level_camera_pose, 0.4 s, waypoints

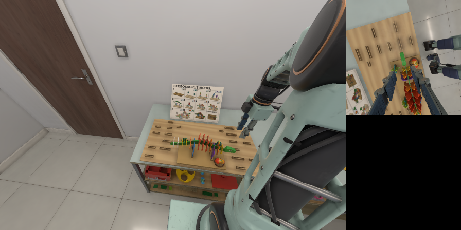R 344 449 367, 0 100 1, -14 1 -99, 40. Base. Camera 734, 0 68 73, 100 0 0
R586612342500600501486501401040 B500500500

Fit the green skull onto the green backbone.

done
